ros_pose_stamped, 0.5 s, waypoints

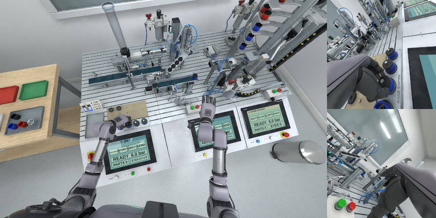R 523 -217 211, 56 -21 -80, 82 -2 57, 96, tips 15 -12 123, 26 105 124, 5 106 125, -16 106 122, -40 102 103. L 389 298 48, 2 -2 -100, -81 58 -3, 31, tips 15 -24 124, 23 -70 125, 5 -69 125, -12 -43 56, -28 -40 51. Base. Camera 216 6 886, 36 4 -93, 11 -99 0
right_pose: {position: {x: 0.5234, y: -0.2167, z: 0.2105}, orientation: {x: 0.699, y: 0.642, z: 0.142, w: 0.281}}
right_gripper: {position: 0.0960}
right_thumb: {thumb_x: 0.0150, thumb_y: -0.0120, thumb_z: 0.1231}
right_index: {index_x: 0.0259, index_y: 0.1054, index_z: 0.1244}
right_middle: {middle_x: 0.0050, middle_y: 0.1062, middle_z: 0.1253}
right_ring: {ring_x: -0.0161, ring_y: 0.1062, ring_z: 0.1217}
right_little: {little_x: -0.0397, little_y: 0.1020, little_z: 0.1032}
left_pose: {position: {x: 0.3890, y: 0.2980, z: 0.0482}, orientation: {x: -0.456, y: 0.890, z: -0.013, w: 0.007}}
left_gripper: {position: 0.0310}
left_thumb: {thumb_x: 0.0152, thumb_y: -0.0236, thumb_z: 0.1241}
left_index: {index_x: 0.0226, index_y: -0.0702, index_z: 0.1253}
left_middle: {middle_x: 0.0050, middle_y: -0.0691, middle_z: 0.1249}
left_ring: {ring_x: -0.0118, ring_y: -0.0430, ring_z: 0.0561}
left_little: {little_x: -0.0277, little_y: -0.0401, little_z: 0.0509}
base: {forward: 0.0000, left: 0.0000, turn_left: 0.000}

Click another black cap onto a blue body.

right_pose: {position: {x: 0.5233, y: -0.2167, z: 0.2105}, orientation: {x: 0.699, y: 0.644, z: 0.139, w: 0.279}}
left_pose: {position: {x: 0.3889, y: 0.2980, z: 0.0459}, orientation: {x: -0.456, y: 0.890, z: -0.013, w: 0.005}}
left_gripper: {position: 0.0166}
left_thumb: {thumb_x: 0.0168, thumb_y: -0.0366, thumb_z: 0.1211}
left_index: {index_x: 0.0216, index_y: -0.0617, index_z: 0.1235}
left_middle: {middle_x: 0.0050, middle_y: -0.0644, middle_z: 0.1229}
left_ring: {ring_x: -0.0116, ring_y: -0.0427, ring_z: 0.0560}
left_little: {little_x: -0.0274, little_y: -0.0398, little_z: 0.0512}
base: {forward: 0.0002, left: -0.0004, turn_left: 0.000}
